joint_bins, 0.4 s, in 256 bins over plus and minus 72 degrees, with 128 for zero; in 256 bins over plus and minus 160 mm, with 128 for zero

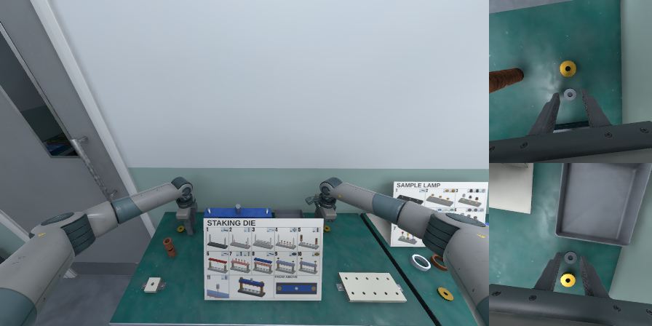R joints 65 43 -83 74 -105 75 -58, 669 -364 828, 0 0 -100, 100 -1 0, 40. L joints 63 34 -80 78 69 -81 -47, 670 254 832, 0 1 -100, 100 0 0, 48. Torso joints 808. Base. Camera 146 -1 1553, 84 -1 -55, -1 -100 0

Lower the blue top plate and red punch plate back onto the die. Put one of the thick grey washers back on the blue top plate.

127 127 128 127 128 127 128 80 127 127 128 127 127 129 128 84 128 128 128 128
